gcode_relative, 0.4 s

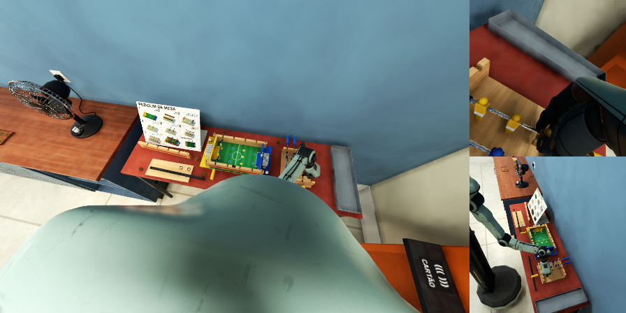R 590 -254 72, 4 18 -98, 9 -98 -18, 6, tips 18 42 148, 31 66 150, 8 67 150, -13 51 67. Base. Head 20 62. Camera 90 22 985, 44 16 -88, 34 -94 0

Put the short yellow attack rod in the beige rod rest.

G91 G1 X-0.1 Y0.3 Z-9.8 A0.0 B0.0 C0.0 S0.0
M100 (thumb) -1.1 -18.7 5.6
M100 (index) 2.2 10.5 3.7
M100 (middle) 0.6 8.0 2.7
